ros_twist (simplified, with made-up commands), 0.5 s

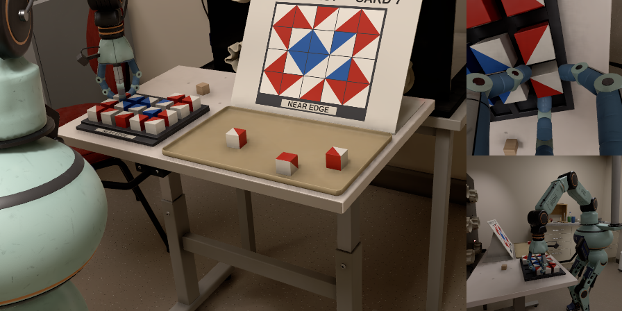R 513 305 763, -4 -2 -100, 70 71 -4, 34, tips 0 -25 147, 23 13 146, -21 13 147. Base. Camera -538 -780 1312, 72 52 -45, 55 -83 -9

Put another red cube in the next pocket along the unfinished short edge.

twist: {linear: {x: 0.003, y: 0.003, z: -0.001}, angular: {x: 0.00, y: 0.00, z: 0.00}}
gripper: {position: 0.040}
thumb: {thumb_x: 0.000, thumb_y: -0.016, thumb_z: 0.004}
index: {index_x: 0.017, index_y: 0.011, index_z: 0.005}
middle: {middle_x: -0.016, middle_y: 0.012, middle_z: 0.004}
cmd_vel: {linear: {x: 0.000, y: 0.000}, angular: {z: 0.000}}
